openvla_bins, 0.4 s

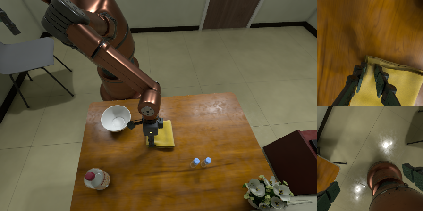R -619 -325 615, -1 54 84, -77 -54 34, 138. L -35 173 723, -1 67 74, -4 -74 67, 24. Camera 739, 1 -54 -84

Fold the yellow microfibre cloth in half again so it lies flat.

128 128 128 128 128 128 255 128 126 127 128 128 128 38
